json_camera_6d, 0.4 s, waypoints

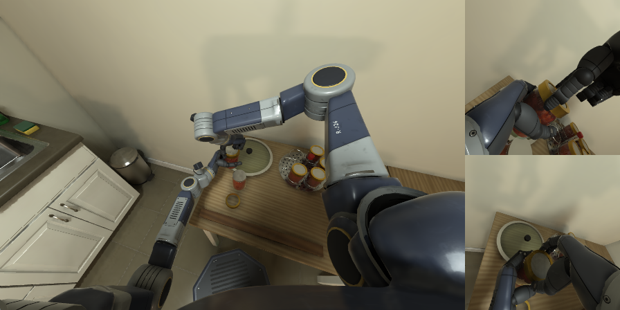R -5 -21 653, 0 62 79, 71 -56 44, 64, tips 12 7 124, 25 86 126, 6 86 125, -10 43 56, -22 42 51. L 18 4 699, 97 -13 19, 22 77 -60, 51, tips 16 -5 125, 20 -72 125, 4 -69 124, -13 -74 121, -28 -82 109. Base. Camera 743, 0 -61 -79
{"right": {"position": [-0.005, -0.021, 0.653], "rotation": [-0.707, -0.558, 0.434, 0.707, -0.556, 0.437], "gripper": 0.064, "thumb": [0.012, 0.007, 0.124], "index": [0.025, 0.086, 0.126], "middle": [0.006, 0.086, 0.125], "ring": [-0.010, 0.043, 0.056], "little": [-0.022, 0.042, 0.051]}, "left": {"position": [0.018, 0.004, 0.699], "rotation": [0.068, -0.624, -0.779, 0.217, 0.771, -0.598], "gripper": 0.051, "thumb": [0.016, -0.005, 0.125], "index": [0.020, -0.072, 0.125], "middle": [0.004, -0.069, 0.124], "ring": [-0.013, -0.074, 0.121], "little": [-0.028, -0.082, 0.109]}, "base": [0.000, 0.000, 0.000]}

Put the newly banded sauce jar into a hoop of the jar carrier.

{"right": {"position": [-0.004, -0.023, 0.652], "rotation": [-0.548, -0.661, 0.512, 0.837, -0.433, 0.335], "gripper": 0.049, "thumb": [0.023, 0.045, 0.116], "index": [0.022, 0.068, 0.124], "middle": [0.006, 0.069, 0.122], "ring": [-0.010, 0.043, 0.056], "little": [-0.021, 0.041, 0.051]}, "left": {"position": [0.016, 0.004, 0.698], "rotation": [0.062, -0.627, -0.776, 0.231, 0.766, -0.600], "gripper": 0.030, "thumb": [0.016, -0.033, 0.122], "index": [0.020, -0.055, 0.121], "middle": [0.004, -0.064, 0.123], "ring": [-0.013, -0.071, 0.121], "little": [-0.028, -0.081, 0.109]}, "base": [0.000, 0.000, 0.001]}
